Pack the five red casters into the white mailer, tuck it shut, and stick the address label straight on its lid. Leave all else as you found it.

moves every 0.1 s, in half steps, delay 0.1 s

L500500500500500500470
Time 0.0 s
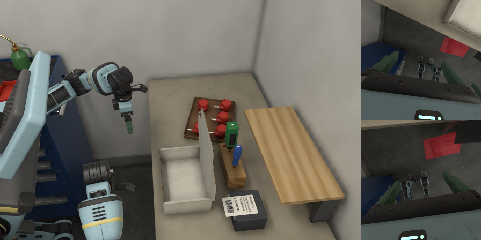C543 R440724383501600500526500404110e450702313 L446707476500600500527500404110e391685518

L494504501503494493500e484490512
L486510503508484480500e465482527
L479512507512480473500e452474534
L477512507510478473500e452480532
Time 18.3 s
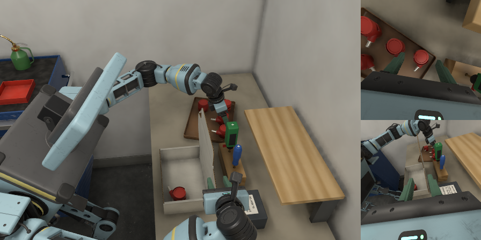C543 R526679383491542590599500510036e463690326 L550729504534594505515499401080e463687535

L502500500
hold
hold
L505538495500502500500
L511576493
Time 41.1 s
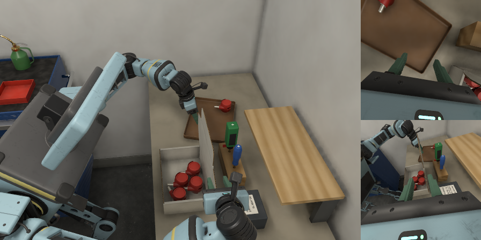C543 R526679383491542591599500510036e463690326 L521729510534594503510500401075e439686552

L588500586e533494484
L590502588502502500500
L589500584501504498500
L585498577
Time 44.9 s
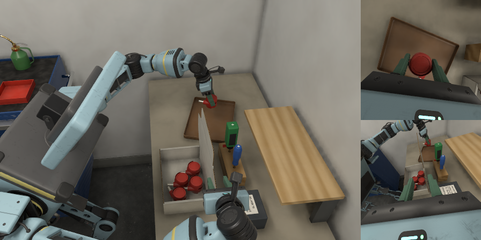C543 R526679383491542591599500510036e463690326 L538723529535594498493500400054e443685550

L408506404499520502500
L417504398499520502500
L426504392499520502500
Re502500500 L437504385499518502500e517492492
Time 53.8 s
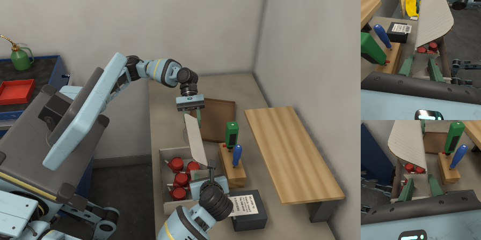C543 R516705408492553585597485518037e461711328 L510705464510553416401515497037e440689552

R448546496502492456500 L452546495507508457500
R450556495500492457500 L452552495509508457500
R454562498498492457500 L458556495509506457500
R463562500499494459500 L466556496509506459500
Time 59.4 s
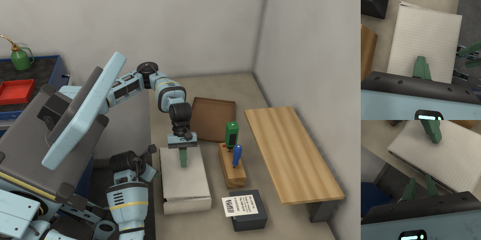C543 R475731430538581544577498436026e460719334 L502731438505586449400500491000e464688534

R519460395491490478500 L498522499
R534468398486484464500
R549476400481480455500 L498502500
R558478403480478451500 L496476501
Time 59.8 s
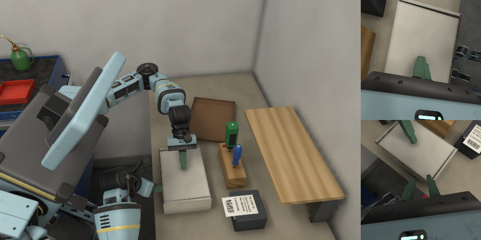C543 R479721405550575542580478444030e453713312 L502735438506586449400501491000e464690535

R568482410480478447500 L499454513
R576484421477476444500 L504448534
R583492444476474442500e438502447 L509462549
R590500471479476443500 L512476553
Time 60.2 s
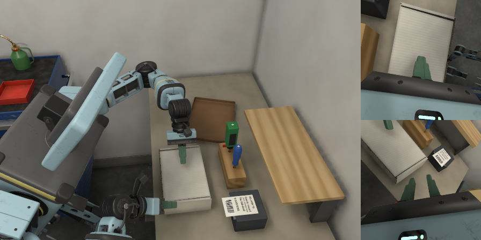C543 R494717385570558542572441464030e438712293 L501727441505586450400500491000e462687536

R595506492479476443500 L511484557e467490528
R598508508479476443500 L512484559e469492526
R594508517480476447500 L508486545
R583510520483480453500
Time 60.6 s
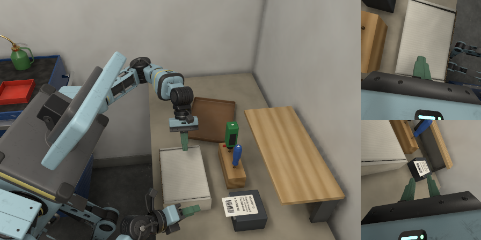C543 R514717382581533549544411487030e433715290 L504722453505586450400500491000e455686542

R563504514488484464500
R539504509491490478500
R522500507497496486500 L500500500
hold
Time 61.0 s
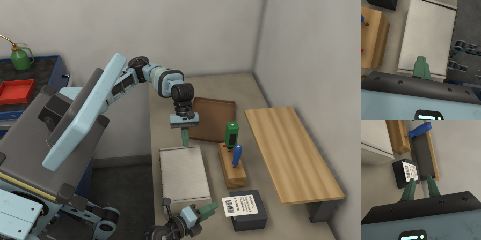C543 R528719385581517556519402501030e436719294 L504722456505586450400500491000e454686543

R502500501500500500500
hold
hold
R503524503
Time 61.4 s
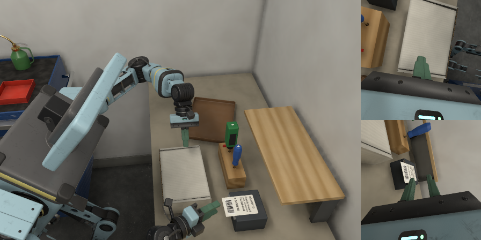C543 R529719385581515556517401502030e437720295 L504722456505586450400500491000e454686543

R509562510500498500500
R518574516
R530558522
R537536526
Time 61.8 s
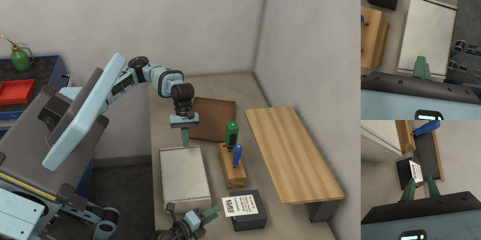C543 R531729387581515557517401502030e437726298 L504722456505586450400500491000e454686543

R542524531
R532510523
hold
R500500502
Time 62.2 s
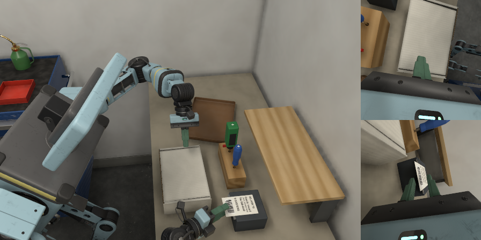C543 R539735393581515557517401502030e442729306 L504722456505586450400500491000e454686543

R500500500500500500470
hold
R500500500
hold
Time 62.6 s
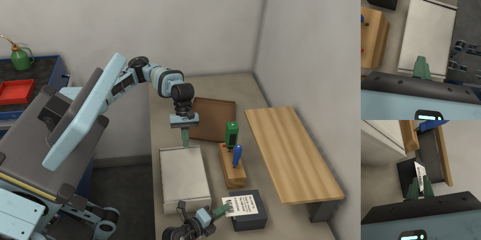C543 R540735393581515557517401502006e442729306 L504722456505586450400500491000e454686543

hold
R494486499
R483464498
R470444495
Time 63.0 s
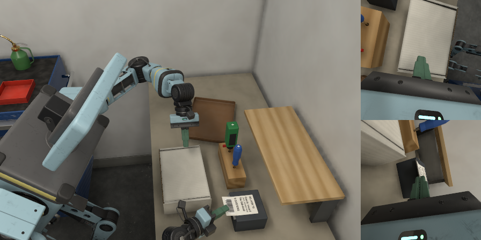C543 R539734393581515557517401502000e442729306 L504722456504586450400500491000e454686543

R460434495
R447440512
R436460535e497494497
R433480555
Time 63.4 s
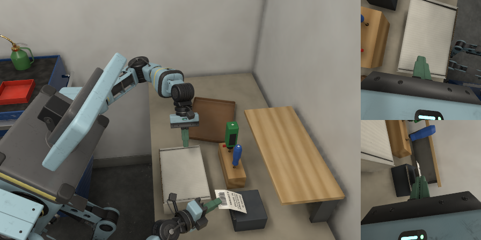C543 R531721394581515557517401502000e441723301 L504722456505586450400500491000e454686543

R431492565
R428500570
R426502572
R425504575500498500500
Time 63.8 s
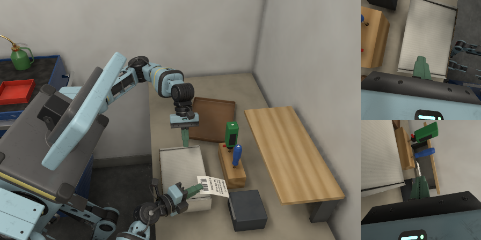C543 R515718407581515557517401502000e442728307 L504722456505586450400500491000e454686543

R427504574
R429506574
R431510573e512534571
R444518560e503532557 L507504484
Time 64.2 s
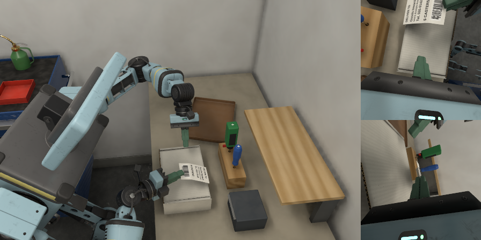C543 R499719423580515558517401502000e445737320 L504722456505586450400500491000e454686543

R463530537e490530535 L516508461500498500500
R481540517e482526512 L521514448
R493540504 L521516450500498500500
R498530499 L516512463
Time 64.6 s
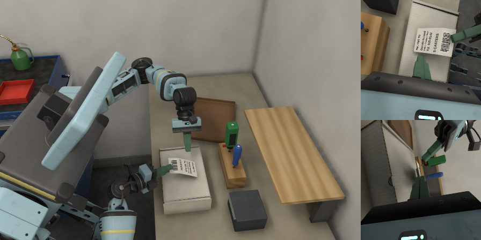C543 R490724431580515558517401502000e443743328 L506723451505586450400500490000e459685538

R498520499 L509508477
L504504489500498498500
R500502500
hold
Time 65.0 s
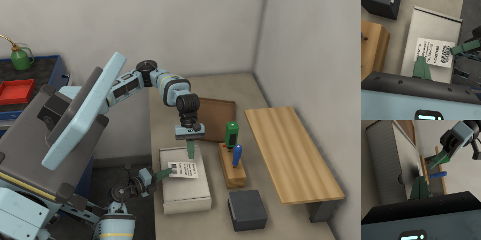C543 R490730431580515558517401502000e441745327 L509725443506586450401500489000e464686534

hold
L501502496
L504522472
L506542454
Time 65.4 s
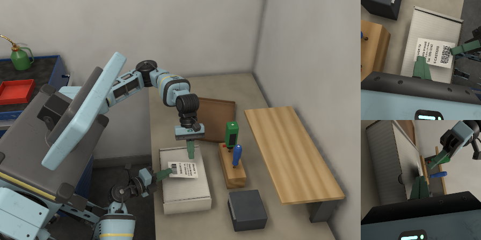C543 R490730431580515558517401502000e441745327 L510725443506586450401500489000e464686534

L504548462
L501542485
L500524500
R498498500502500500514
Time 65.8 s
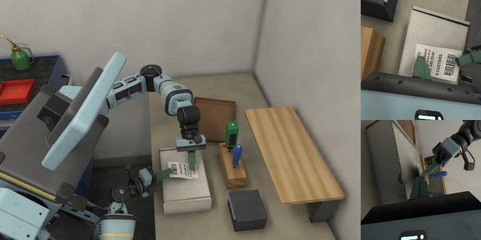C543 R490730431580515557517402503000e441745327 L510734436506586450401500489000e468689530

R498498500502498500511
hold
R500500500500500500500
R498502499
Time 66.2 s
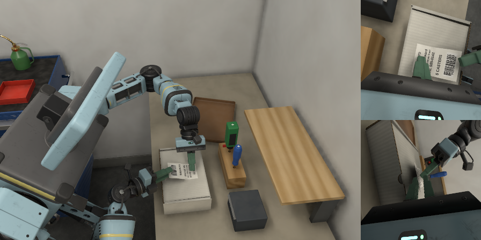C543 R490730431580515558517401502014e441745327 L510734436506586449401501489000e468690530

R483498490
R470494476 L500508502
R461486464 L499490502
R463478457500500500540 L490474502
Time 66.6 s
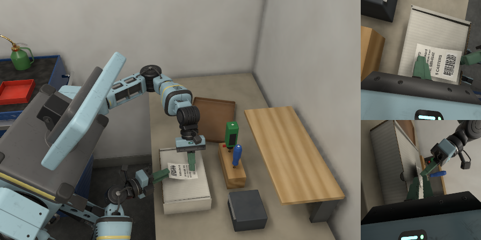C543 R487729430580515558517401502012e439746325 L510734436506586449401501489000e468690530

R486470456500500500540 L465474498
R510466455500500500540 L441494495
R522464454500500500530e510458453 L456520496e491500512
R524466453e507454451 L481536498
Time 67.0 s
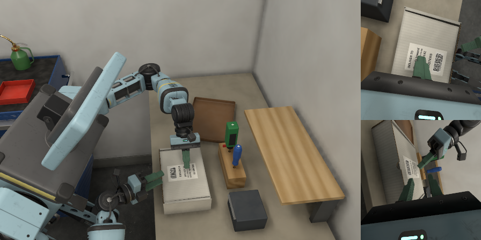C543 R483723419580515558517401502044e437743316 L503731436506586450401501489000e466688532

R528466452 L496526499
R528466452 L500508500
R528466452 L498490500
R527468455 L492472500
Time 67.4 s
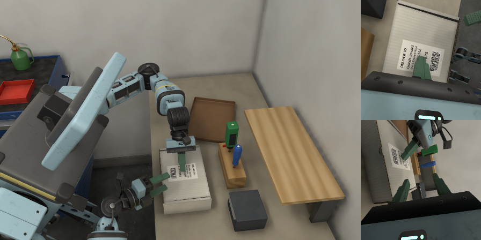C543 R488716409580515558517401502060e437733305 L501734435507586450401501489000e465689533

R518480471 L466472496
L443494495
L456522496
R500500500 L481538498
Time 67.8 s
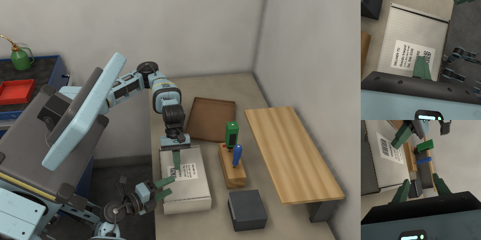C543 R492711403580515558517402502060e436728299 L496731435506586450401501489000e464688534

L496530499
L500506500
L501476504e499484502
L500442510500500502540e495470503
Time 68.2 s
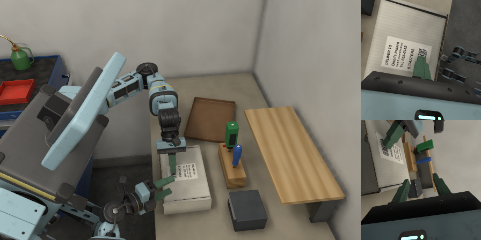C543 R492711403580515558517401502060e436728299 L492735434507586450401501489000e463690535

L498428527500500500540
L496438546500500500540
L494450561500500502540
L493456565500502500531
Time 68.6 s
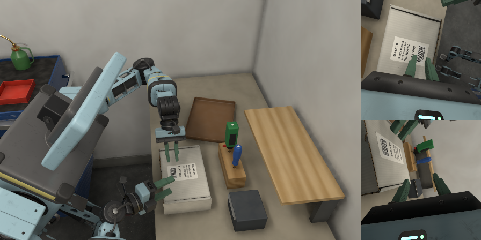C543 R492711402580515558517401502060e436728299 L491722440506586450401500488029e459684539

L492460561
L492464553
L495474540
L498486525
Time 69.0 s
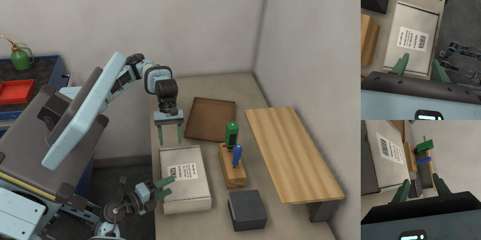C543 R492711403580515558517401502060e436728299 L489713453506586450401501489060e449684546

hold
L500500502
hold
L500500500
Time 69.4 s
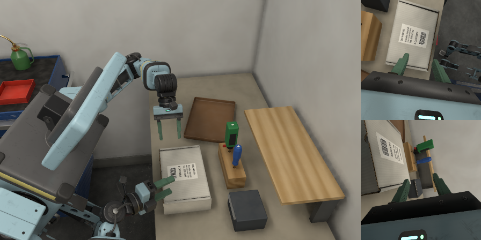C543 R492711403580515558517401502060e436728299 L489711457506586450401501489060e447684548

hold
hold
hold
hold
